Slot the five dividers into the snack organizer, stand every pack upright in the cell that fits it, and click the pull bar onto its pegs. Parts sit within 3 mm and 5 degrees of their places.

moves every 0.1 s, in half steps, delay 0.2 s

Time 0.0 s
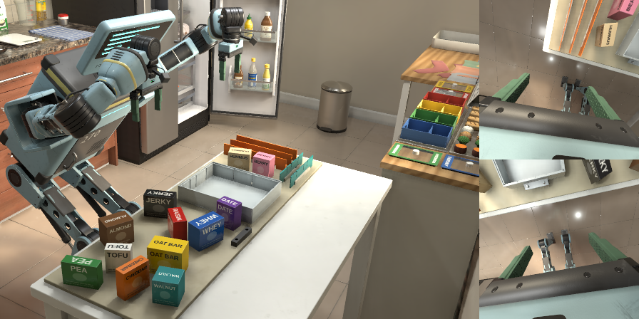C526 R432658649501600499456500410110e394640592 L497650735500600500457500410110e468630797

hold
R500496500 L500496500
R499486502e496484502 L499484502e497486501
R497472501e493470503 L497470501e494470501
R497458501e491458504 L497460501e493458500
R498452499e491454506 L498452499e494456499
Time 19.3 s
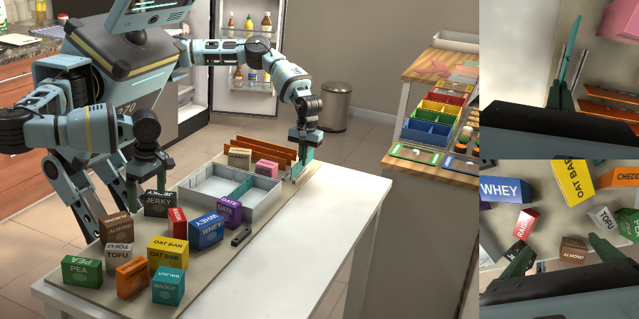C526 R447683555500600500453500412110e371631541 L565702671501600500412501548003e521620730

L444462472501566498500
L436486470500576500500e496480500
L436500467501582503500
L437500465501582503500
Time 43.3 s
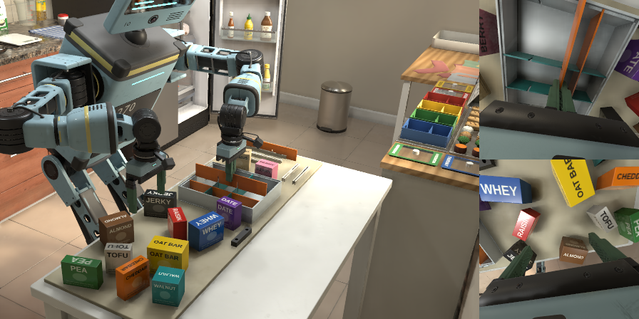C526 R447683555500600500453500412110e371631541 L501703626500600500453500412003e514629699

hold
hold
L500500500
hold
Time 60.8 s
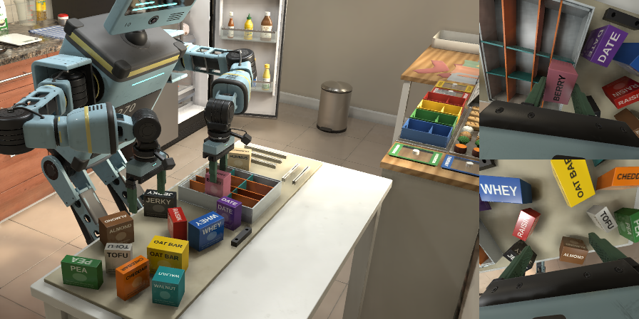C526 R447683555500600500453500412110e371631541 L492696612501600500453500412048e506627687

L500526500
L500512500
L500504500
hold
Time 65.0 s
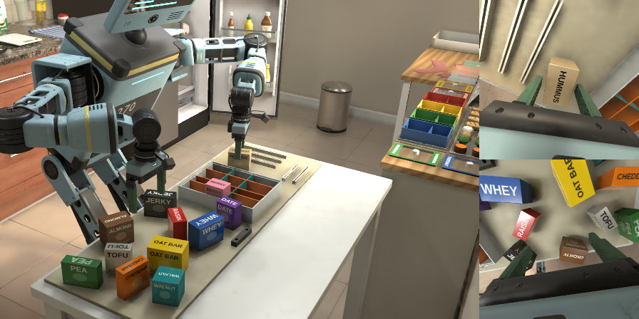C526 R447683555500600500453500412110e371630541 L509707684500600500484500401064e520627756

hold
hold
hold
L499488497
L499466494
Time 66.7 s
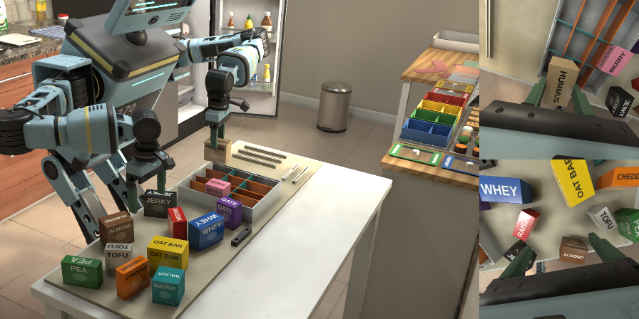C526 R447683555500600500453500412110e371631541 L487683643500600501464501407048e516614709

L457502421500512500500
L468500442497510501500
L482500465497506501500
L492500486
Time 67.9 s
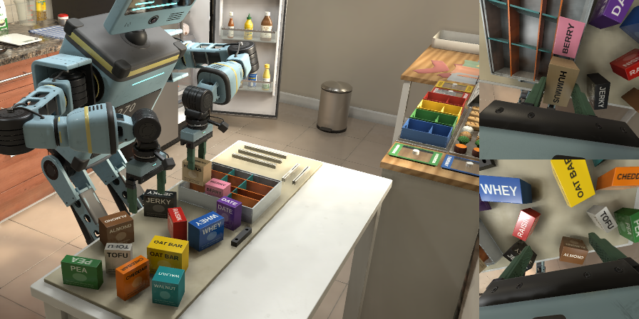C526 R447683555500600500453500412110e371631541 L475691621500600499452500412048e508621689

L500540500
L500544500
L500542500
L500530500
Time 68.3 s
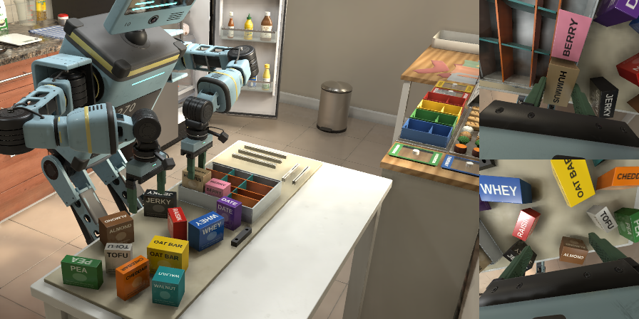C526 R447683555500600500453500412110e371631541 L475700621500600499452499412048e508626689

L500516500
hold
hold
hold
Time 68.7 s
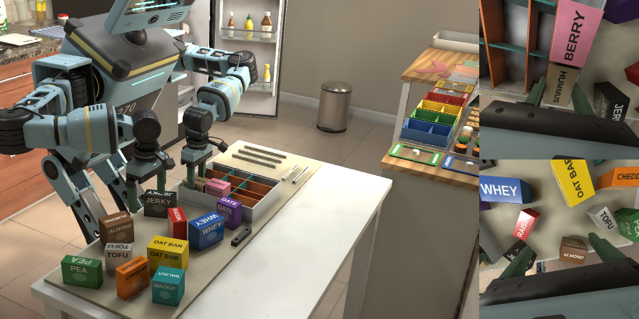C526 R447683555500600500453500412110e371631541 L475706621500600499452499412048e508628688

L500500500500500500514
L500500500500500500508
hold
hold
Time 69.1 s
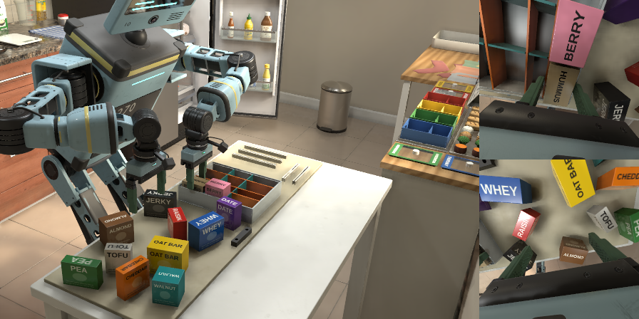C526 R447683555500600500453500412110e371631541 L475706621500600499452499412056e507628688

R501498513500498500460 L500486500
R504496535500492500460 L500462500
R506500563500484500460 L505440510
R507510587500476500467 L515428526
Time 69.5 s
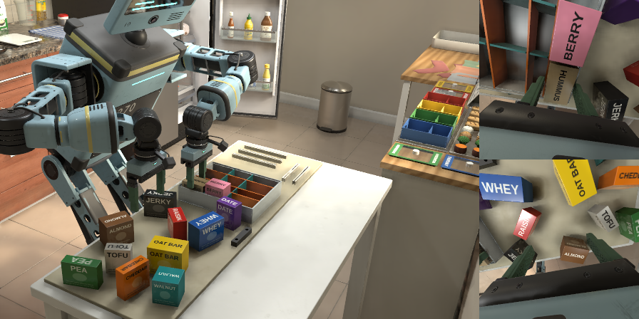C526 R447683556500600500454500411095e371631541 L475703621500600499452499412056e508628688

R507522599500474500500 L531436548
R507534601500474500500e550506499 L548458575
R507542599502476501500e558510501 L556478592
R507542594502476501500e564512503 L560488596
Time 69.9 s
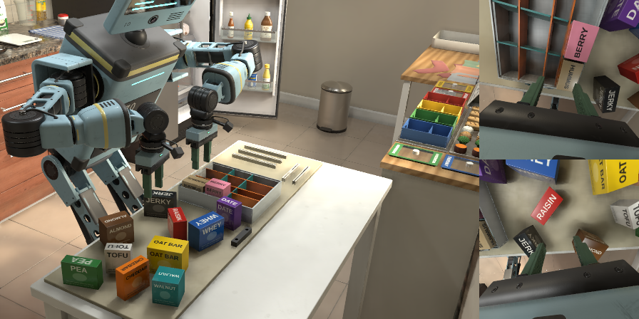C526 R448687578500600499472499404055e381632541 L481689631500600499452499412056e513618700

R505536579501480498500 L560494596e529490605
R504526557501486498500 L562496598503500499500e520488607
R502514534500492500500 L560492596
R499508516502496501500 L559496598503500499500
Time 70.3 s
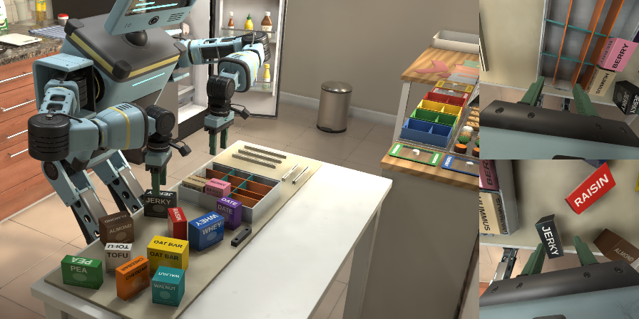C526 R450695595501600499487500401055e393634542 L494687652500600499452499412056e520616724

L560494596
L562494598e490504610
L562496598e482504612
L562496598e475510607
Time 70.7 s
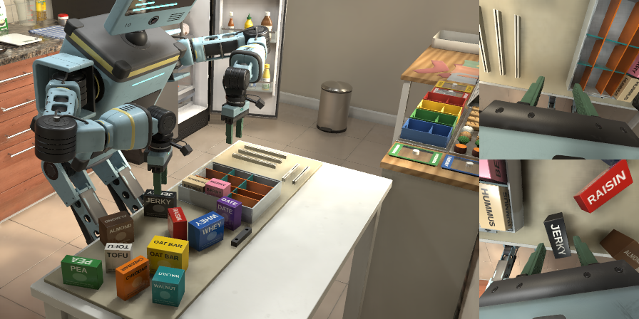C526 R449696597500600500488500401055e394635543 L507686674500600500452500412056e520617749

L559498598e469512603
L558492595
L558494595
L559494594
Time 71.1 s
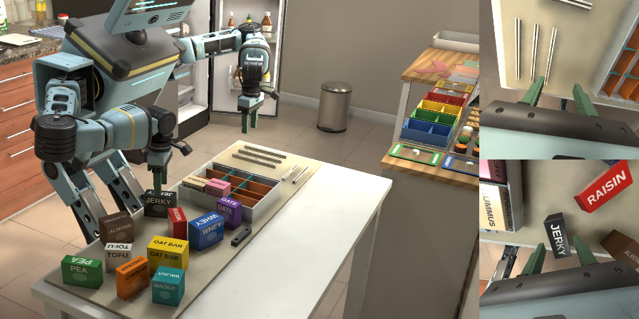C526 R450696597500600500488500401055e394635543 L520685695500600500452499412056e513619771

L551496581
L537496558
L523498535
hold
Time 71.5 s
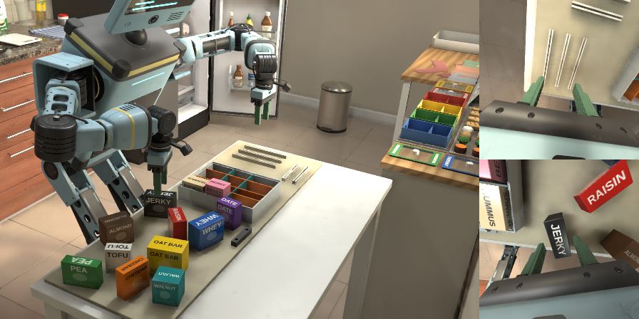C526 R450696597500600500488500401055e394635543 L529684711500600500452499412056e506623783

L503500502
L500500500
hold
R500508500
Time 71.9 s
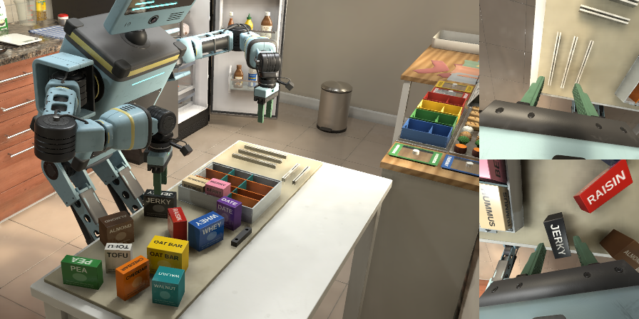C526 R450696597500600500488500401055e394635543 L531684714500600500452500412056e504624786

R499522502
R496532502
R497532501
R500526500
R500520500
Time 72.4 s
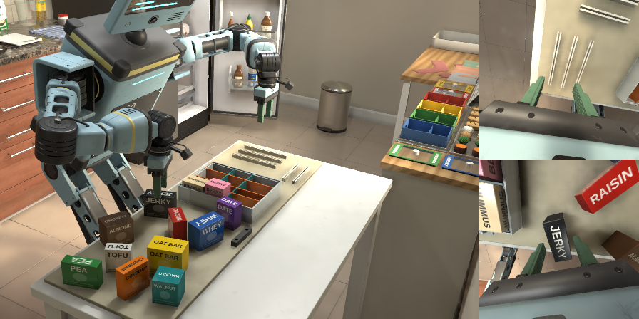C526 R449700597500600500488500401055e395637543 L531684714500600500452500412056e504624786

R500512500
hold
hold
R500500500500500500472
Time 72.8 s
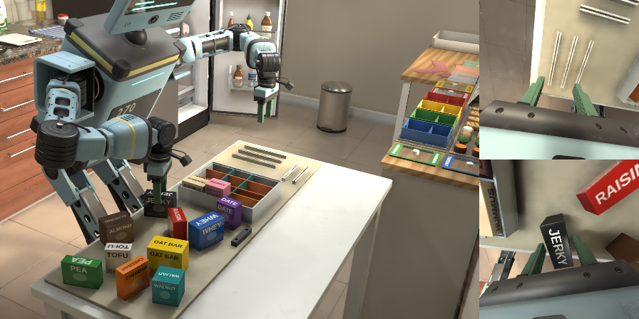C526 R449705597500600500488500401055e395639543 L531684714500600500452500412056e504624786

hold
hold
R500500500
R500496500
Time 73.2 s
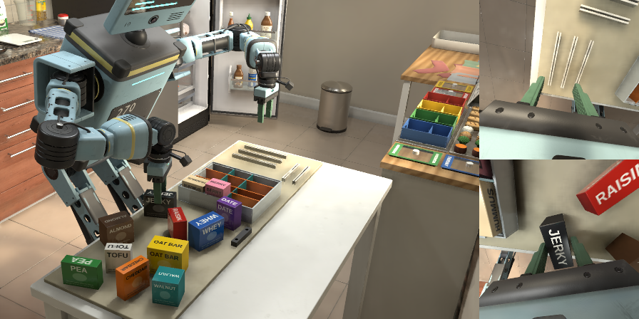C526 R449705597500600500488500401039e395639543 L531684714500600500452500412056e504624786

R503476502
R511452505500502500500
R531430515500504500500
R551416525500506500500
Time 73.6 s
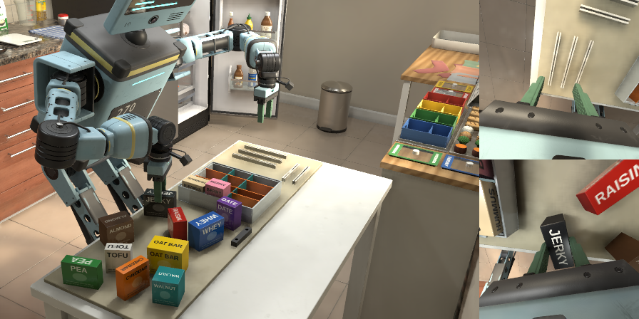C526 R450701597500600500488500401039e396637543 L531684714500600500452500412056e504624786

R562410529500508500500
R565410531500508500500
R571420533500510500500e576454533
R580434538498512499500e582458542
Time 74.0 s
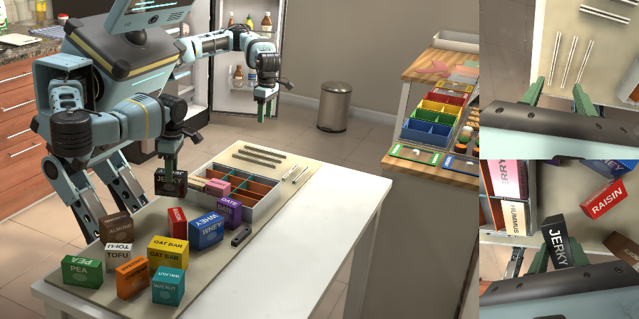C526 R460683602500600500483500401039e409629547 L531684714500600500452500412056e504624786

R591460543498512499500e585474549
R596484546500514500500e587488557
R601504546500514500500e582494561
R600518548501514498500
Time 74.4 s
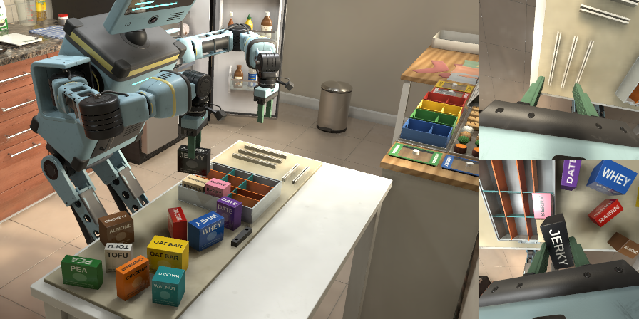C526 R478671611500600500475500403039e428623557 L531684714500600500452500412056e504624786

R598532547499512497500
R596542546499512497500
R595544545499512497500
R596544543498514499500
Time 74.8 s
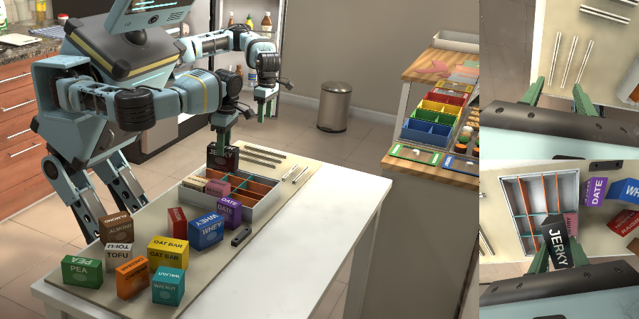C526 R500676622499600500465500406039e444625573 L531684714500600500452500412056e504624786

R592544541498512499500
R588542541499512497500
R568534531499508497500
R547524520499506497500
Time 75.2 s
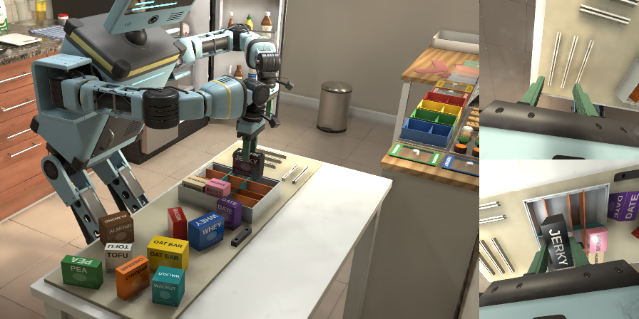C526 R520685631499600500456499410039e456631593 L531684714500600500452500412056e504624786

R525512509
hold
hold
hold
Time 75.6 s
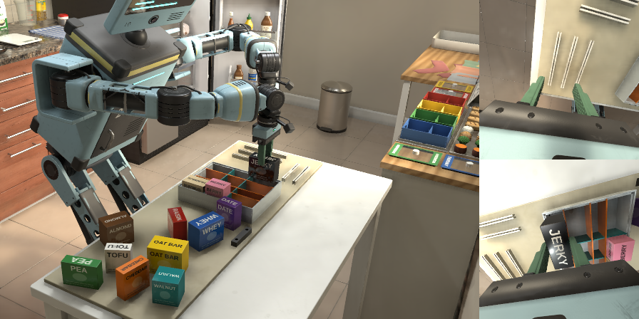C526 R528689636500600500453500412039e459632601 L531684714500600500452500412056e504624786

hold
hold
R500510500
R497520501
R497528501
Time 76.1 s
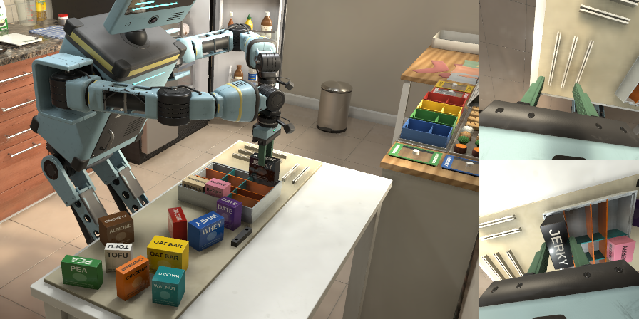C526 R528689635501600500453500412039e459633601 L531684714500600500452500412056e504624786

R500532500
R500538500
R500542500
R500538500
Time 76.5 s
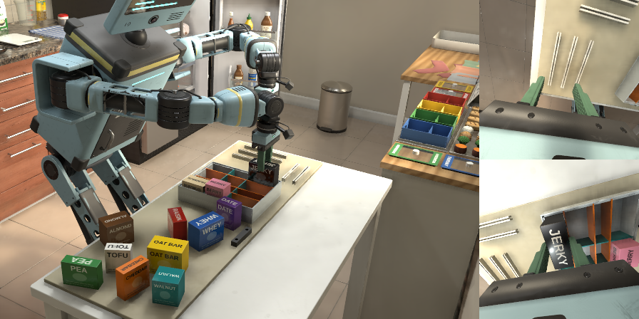C526 R528696635500600500453500412039e459637601 L531684714500600500452500412056e504624786

R500528500
R500512500
R499504502
hold
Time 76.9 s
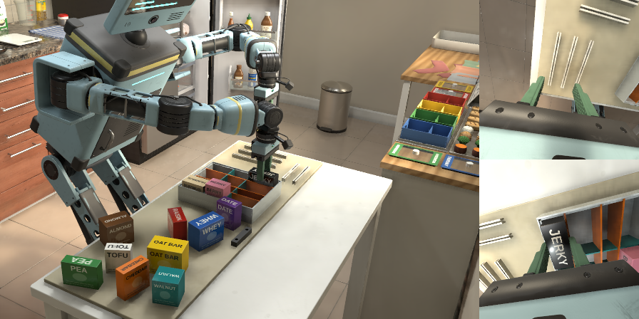C526 R528703635500600500453500412039e459640602 L531684714500600500452500412056e504624786

hold
R499500502502500501515
R499500502502500501508
R500500500
hold
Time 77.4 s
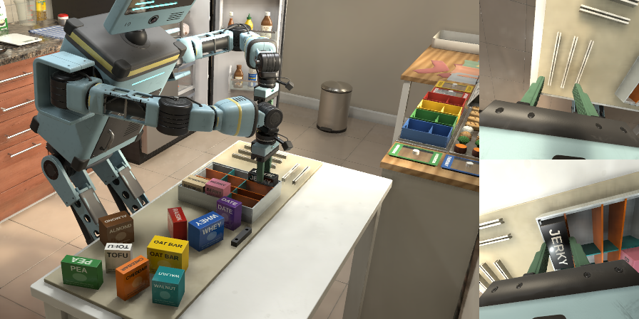C526 R528703635500600500453500412048e459640602 L531684714500600500452500412056e504624786

R501486498
R500462500
R497438493500504500517
R489424479500514500500
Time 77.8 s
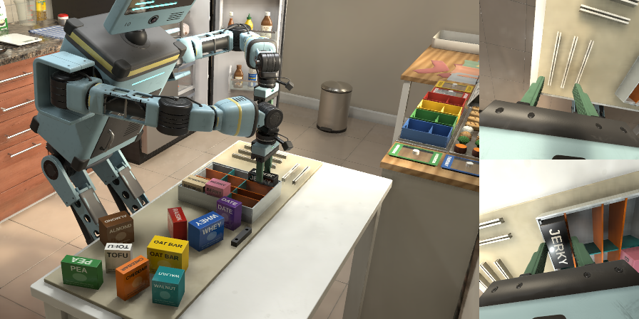C526 R528701635500600500453500412047e459638601 L531684714500600500452500412056e504624786

R475436454500534500500
R455464425499556502500
R443492406499568502500
R440506399500574500500
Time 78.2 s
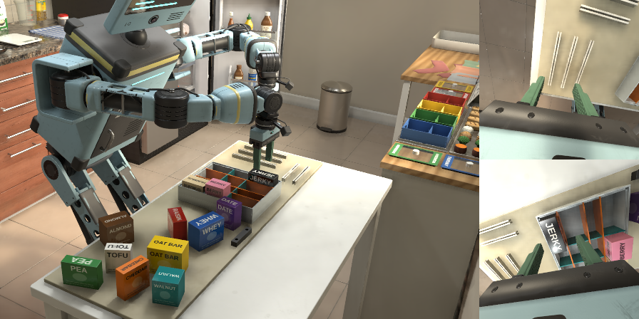C526 R524687629501600500438500422064e455631589 L531684715500600500452500412056e504624786

R440514399500576500500
R440518399501574503500e435500419
R440518399501574503500
R440514399500574500500
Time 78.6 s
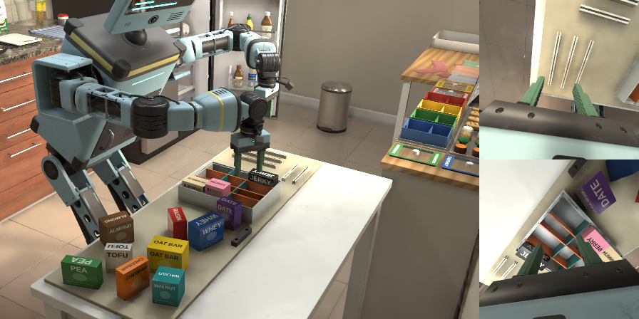C526 R512689607501600500406500466064e441632569 L531684714500600500452500412056e504624786

R440516399500574500500
R442516400499574502500
R443516403499572502500
R443514403499570502500
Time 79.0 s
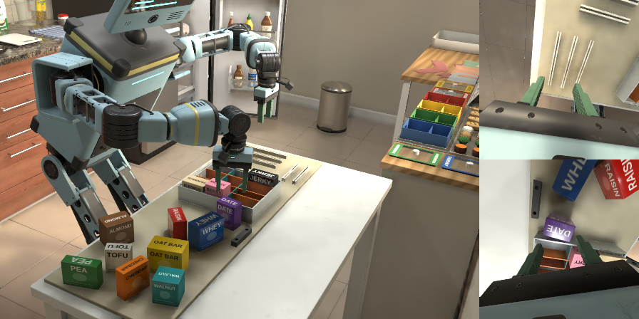C526 R499692585501600500402500521064e425633555 L531684714500600500452500412056e504623786

R449512416500562500500
R463510439503546499500
R480506464502528501500
R493502484500512500500
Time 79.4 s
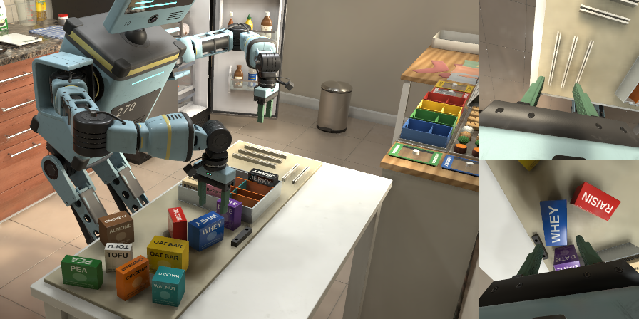C526 R487695566500600500424500564064e411635548 L531684714500600500452500412056e504623786

hold
hold
R502514501e506498501
R502528501497500501500
